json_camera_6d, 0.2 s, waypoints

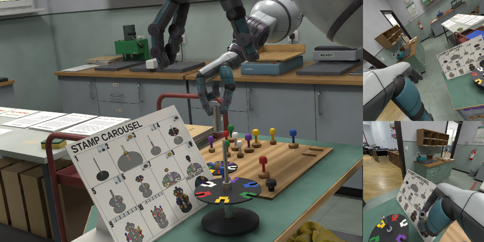R 94 -34 1380, 5 97 -24, -99 8 9, 6, tips 21 39 153, 24 75 155, 9 56 79. L 42 -109 815, 10 96 25, 93 0 -38, 119, tips 21 14 152, 30 -130 154, 6 -130 154. Base. Camera 590, -10 -96 -25
{"right": {"position": [0.094, -0.034, 1.380], "rotation": [-0.106, -0.230, -0.967, -0.993, 0.076, 0.091], "gripper": 0.006, "thumb": [0.021, 0.039, 0.153], "index": [0.024, 0.075, 0.155], "middle": [0.009, 0.056, 0.079]}, "left": {"position": [0.042, -0.109, 0.815], "rotation": [0.366, -0.265, 0.892, 0.925, 0.000, -0.379], "gripper": 0.119, "thumb": [0.021, 0.014, 0.152], "index": [0.030, -0.130, 0.154], "middle": [0.006, -0.130, 0.154]}, "base": [0.000, 0.000, 0.000]}

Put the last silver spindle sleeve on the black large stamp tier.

{"right": {"position": [0.098, -0.033, 1.307], "rotation": [-0.129, -0.228, -0.965, -0.991, 0.069, 0.116], "gripper": 0.000, "thumb": [0.025, 0.050, 0.150], "index": [0.026, 0.064, 0.152], "middle": [0.009, 0.056, 0.078]}, "left": {"position": [0.042, -0.109, 0.815], "rotation": [0.366, -0.266, 0.892, 0.925, 0.002, -0.379], "gripper": 0.119, "thumb": [0.021, 0.013, 0.152], "index": [0.030, -0.130, 0.154], "middle": [0.006, -0.130, 0.154]}, "base": [0.000, 0.000, 0.000]}
